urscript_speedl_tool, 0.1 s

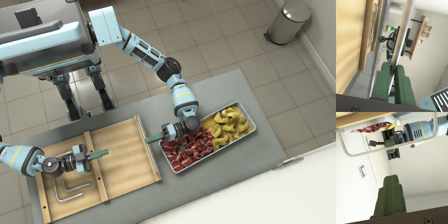R -218 1054 214, 95 6 32, -32 0 95, 0. L -44 1085 271, -94 1 -35, -1 -100 0, 9. Base. Camera 1205, 4 94 35, 100 -4 0

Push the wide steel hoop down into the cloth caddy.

speedl(in_tool([0.000, 0.000, 0.000, 0.00, 0.00, 0.00]), a=5) # right
rq_move(255) # right
speedl(in_tool([0.008, -0.030, 0.003, 0.00, 0.00, 0.00]), a=5) # left
rq_move(254) # left
set_base([0.000, 0.000, 0.00])
